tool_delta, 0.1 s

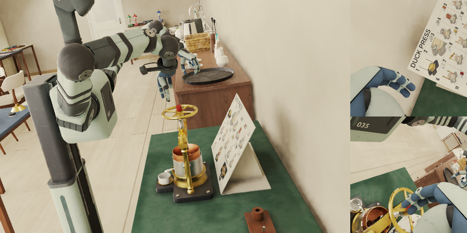R -82 330 1105, 0 100 0, -24 0 97, 39, tips 12 13 104, 20 65 106, 5 65 105, -8 34 55. L 16 377 1606, 0 100 0, -90 0 43, 42, tips 13 -12 105, 20 -67 105, 5 -67 105, -8 -34 55. Base. Camera 759, -5 34 94, 99 15 0

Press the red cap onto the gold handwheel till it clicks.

done
